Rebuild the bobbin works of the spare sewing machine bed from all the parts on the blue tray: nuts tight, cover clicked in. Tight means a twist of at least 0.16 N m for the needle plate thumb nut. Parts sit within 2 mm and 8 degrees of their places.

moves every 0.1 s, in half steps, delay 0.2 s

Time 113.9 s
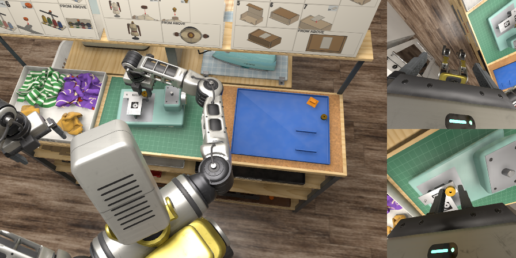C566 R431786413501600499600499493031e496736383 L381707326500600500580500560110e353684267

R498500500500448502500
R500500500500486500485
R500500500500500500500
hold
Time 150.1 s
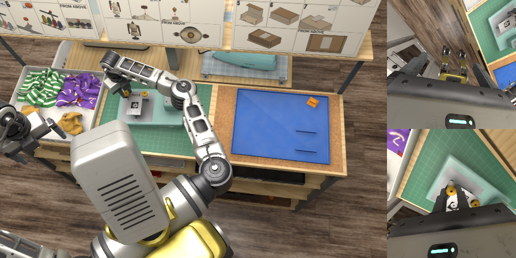C566 R411786414500600500582500558023e475732380 L381707326500600500580500560110e353684267

R500500500500610500500
R500500500498612500500
R500500500498612500500
R500500500500612500500
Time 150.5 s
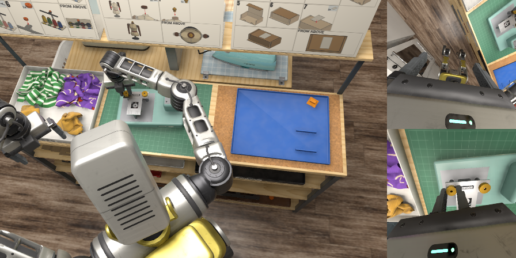C566 R411786414500600500598500479023e475733380 L381707326500600500580500560110e353684267

R502500500500612500500
R502500500498612500500
R502500500498614500500
R502500500498614500500
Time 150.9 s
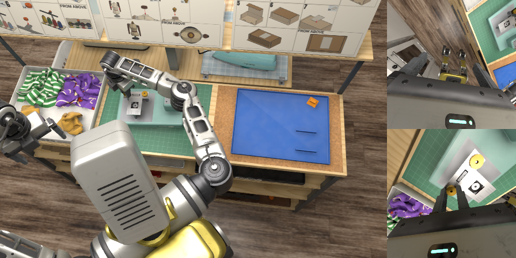C566 R411786414499600500558501419023e475734380 L381707326500600500580500560110e353684267

R502500500499612498500
R502500500499612498500
R502500500498612500500e499510498
R502500500498612500500
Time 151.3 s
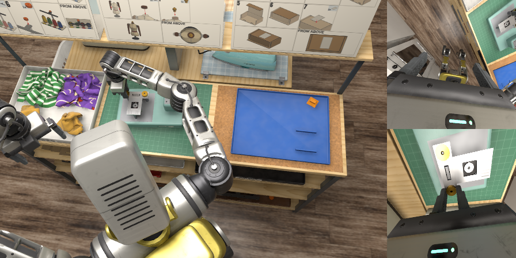C566 R411786414500600500477500403023e474735379 L381707326500600500580500560110e353684267

R502500500498612500500
R502500499498614500500
R502500499500614500500
R500500498498612500500
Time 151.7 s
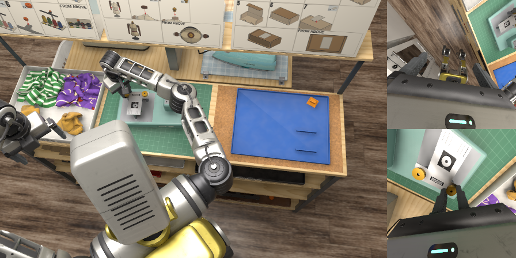C566 R411786414500600500412500452023e474736379 L381707326500600500580500560110e353684267

R500500498498612500500
R500500498498612500500
R500500498498612500500
R500498500498612500500
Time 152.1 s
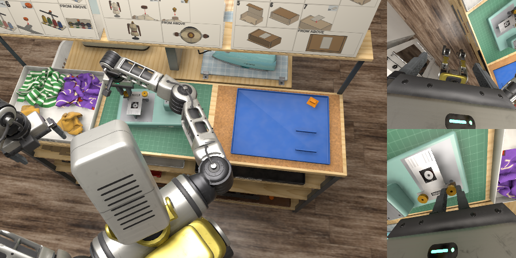C566 R411786414500600500410499544023e474738379 L381707326500600500580500560110e353684267

R500498500498612500500
R500498500498612500500e493512496
R500498500498612500500
R500498500498588500500
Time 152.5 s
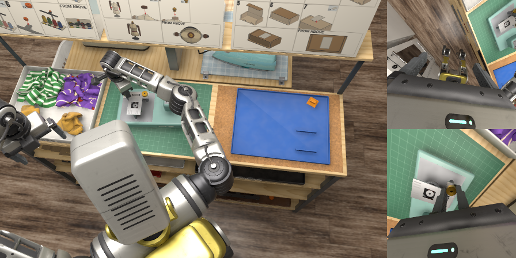C566 R411786414499600500463500593023e473739378 L381707326500600500580500560110e353684267

R500498500500542500500
R500498500500512500500
hold
hold
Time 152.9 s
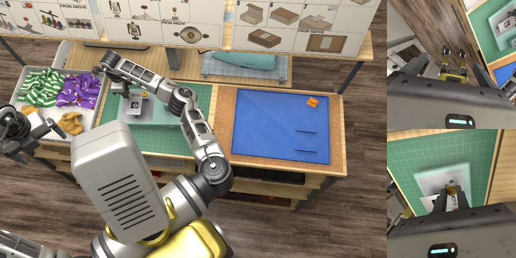C566 R411786414500600500503500600023e473740378 L381707326500600500580500560110e353684267

R500498500500498500515
R500498500500498500508
hold
hold
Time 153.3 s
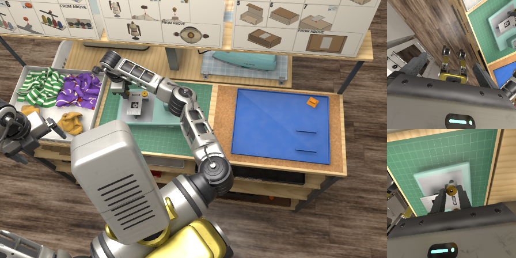C566 R411786414499600500502500600036e473740378 L381707326500600500580500560110e353684267

R500502500500492500500
R500502500500454500500
R500500500500412500500
R500500500500392500500
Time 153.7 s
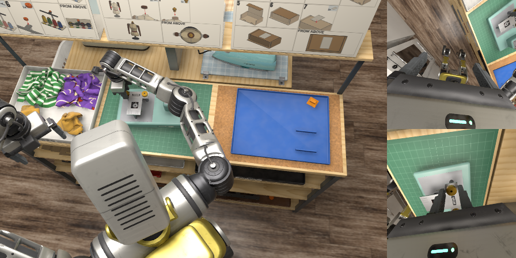C566 R411786414499600500487500599031e473740378 L381707326500600500580500560110e353684267

R500500500502388500500
R500500500502388500500
R500500500502388500500
R500500500500388500500
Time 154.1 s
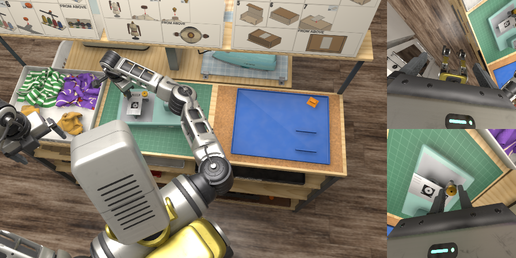C566 R411786414500600500419500558031e474738378 L381707326500600500580500560110e353684267

R500500500500388500500
R500498500500388500500
R500500500502388500500
R500500500501388502500
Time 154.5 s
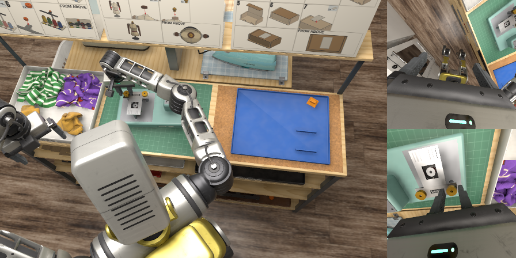C566 R411786414500600500403500478031e474737379 L381707326500600500580500560110e353684267

R500500500500386500500
R500500500500386500500
R500500500500388500500
R500500500502388500500
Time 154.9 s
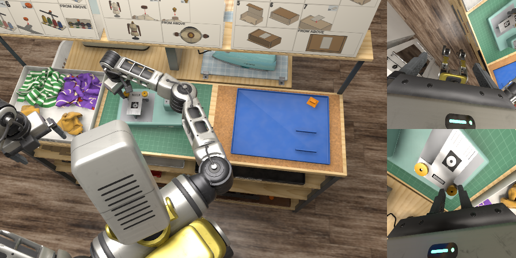C566 R411786414500600500453500412031e474735379 L381707326500600500580500560110e353684267

R500500500502388500500
R500500500500388500500
R500500500500388500500
R500500500500388500500
